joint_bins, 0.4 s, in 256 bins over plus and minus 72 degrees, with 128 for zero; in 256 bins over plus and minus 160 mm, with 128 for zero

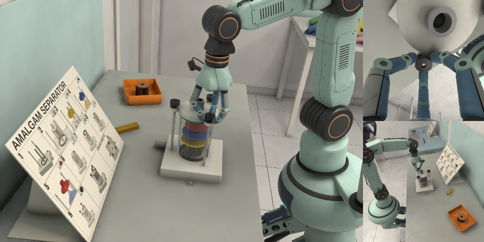R joints -20 -7 103 -4 73 -167, 348 116 206, 0 0 -100, -99 -14 0, 27, tips 0 -21 147, 19 11 147, -19 11 146. Torso joints 155. Base. Camera 487 968 685, -6 -86 -51, -100 3 7

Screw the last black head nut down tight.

128 128 128 128 128 178 0 128 143 119 109 117 114 148 117 115 128 128 128 128
